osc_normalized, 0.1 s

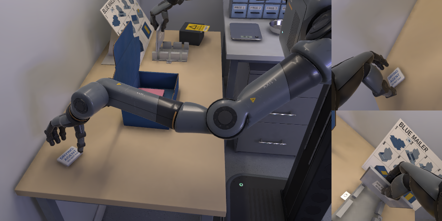R 608 -424 136, 0 0 -100, 99 11 0, 3, tips 17 33 124, 24 54 124, 6 52 125, -13 50 121. L 761 290 65, 9 19 -98, -92 39 -2, 69, tips 16 -4 123, 27 -89 125, 6 -89 125, -16 -89 121. Base. Camera 348 865 699, 14 -76 -63, -99 -16 -3

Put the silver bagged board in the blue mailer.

[-0.011, 0.031, 0.054, 0.000, 0.000, 0.000, 1.00, 0.000, 0.000, 0.000, 0.000, 0.000, 0.000, 0.000, 0.000, 0.000, 0.000, 0.000, 0.000, 0.000, 0.000, 0.000, 0.000, 0.000, 0.000, -0.43, 0.000, 0.000, 0.000, 0.000, 0.000, 0.000, 0.000, 0.000, 0.000, 0.000, 0.000, 0.000, 0.000, 0.000, 0.000]
